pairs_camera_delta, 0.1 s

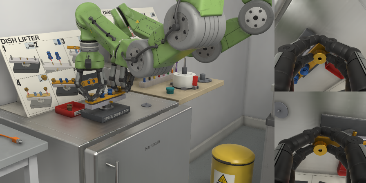R -50 -14 1299, 0 96 27, -49 23 -84, 0, tips 18 -4 146, 18 7 146, -18 18 146, -18 -18 146. L -153 14 1179, -1 96 27, -100 1 -5, 0, tips 18 3 146, 18 -7 147, -18 -18 145, -18 17 146. Base. Camera 422, 1 -96 -27

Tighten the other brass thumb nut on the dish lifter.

R: position x=+0 y=+0 z=+0 rotation rx=+0.0 ry=+0.1 rz=+0.1 grip=+1 thumb thumb_x=+0 thumb_y=+9 thumb_z=-4 index index_x=+0 index_y=-13 index_z=-7 middle middle_x=+0 middle_y=-13 middle_z=-5 ring ring_x=+0 ring_y=+14 ring_z=-5 | L: position x=-6 y=+0 z=+2 rotation rx=-0.2 ry=+18.8 rz=+5.1 thumb thumb_x=+0 thumb_y=-17 thumb_z=-10 index index_x=+0 index_y=+26 index_z=-15 middle middle_x=+0 middle_y=+23 middle_z=-10 ring ring_x=+0 ring_y=-24 ring_z=-11 | base forward=+0 left=+0 turn_left=+0.0
